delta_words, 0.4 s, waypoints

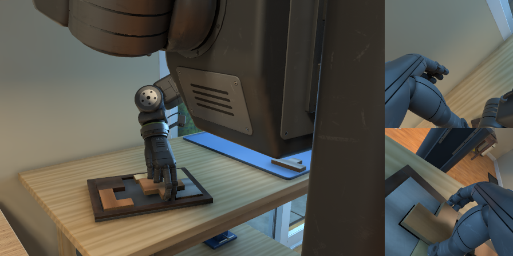R -60 361 768, -5 100 4, 35 5 -94, 59, tips 13 4 105, 20 76 105, 5 76 105, -8 35 47, -18 35 43. L -125 60 867, 0 100 0, 57 0 -82, 81, tips 13 10 103, 18 -89 104, 3 -90 105, -11 -90 102, -24 -88 86. Base. Camera 1204, 0 27 96, 100 -1 0

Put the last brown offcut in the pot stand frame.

R up 7 near 1 tipnear 1 tipright 1 open 6t500497500i500503500m500503500r500499500l500498500 L right 0 B500500500
